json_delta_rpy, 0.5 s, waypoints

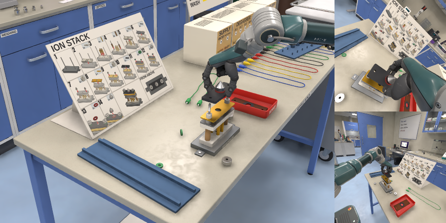R 447 -376 165, 1 1 -100, 99 -16 0, 38, tips 15 20 124, 24 73 125, 7 73 125, -10 43 56, -22 42 51. Base. Camera 167 528 636, 38 -78 -50, -90 -44 0

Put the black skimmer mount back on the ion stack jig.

{"arm": {"position": {"x": 0.0, "y": 1.1, "z": -6.7}, "rotation": {"roll": 0.0, "pitch": -0.1, "yaw": -0.2}, "grip": 0.25, "thumb": {"thumb_x": 1.8, "thumb_y": 22.8, "thumb_z": -5.9}, "index": {"index_x": -1.4, "index_y": -12.4, "index_z": -2.8}, "middle": {"middle_x": -0.6, "middle_y": -11.4, "middle_z": -4.2}, "ring": {"ring_x": -0.1, "ring_y": 0.2, "ring_z": -0.1}, "little": {"little_x": 0.4, "little_y": 0.0, "little_z": -0.1}}, "base": {"forward": -0.1, "left": 0.2, "turn_left": 0.0}}
